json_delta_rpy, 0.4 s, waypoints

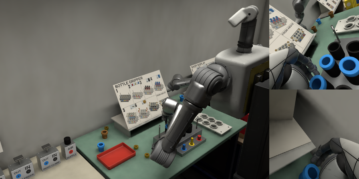R 761 -238 49, 0 0 -100, 91 42 1, 54, tips 13 16 134, 26 86 135, 7 86 135, -11 44 71. L 426 60 119, 0 0 -100, -76 65 0, 36, tips 14 -22 134, 27 -74 136, 6 -74 135, -11 -46 64. Base. Camera -484 1126 1016, 69 -59 -42, -66 -75 -1

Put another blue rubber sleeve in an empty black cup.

{"right": {"position": {"x": 0.1, "y": 0.1, "z": 0.0}, "grip": 0.40, "thumb": {"thumb_x": 1.4, "thumb_y": 6.2, "thumb_z": 0.0}, "index": {"index_x": 0.0, "index_y": -7.8, "index_z": 0.0}, "middle": {"middle_x": 0.0, "middle_y": -7.0, "middle_z": 0.0}, "ring": {"ring_x": 0.0, "ring_y": 0.1, "ring_z": -0.3}}, "left": {"position": {"x": 0.1, "y": 0.2, "z": -0.2}, "rotation": {"roll": 0.0, "pitch": 0.1, "yaw": -1.1}, "grip": 0.37, "thumb": {"thumb_x": 0.0, "thumb_y": 1.0, "thumb_z": 0.0}, "index": {"index_x": 0.0, "index_y": -1.2, "index_z": 0.0}, "middle": {"middle_x": -0.1, "middle_y": -1.2, "middle_z": 0.0}, "ring": {"ring_x": 0.0, "ring_y": 0.0, "ring_z": -0.1}}, "base": {"forward": 0.3, "left": 0.0, "turn_left": 0.0}}
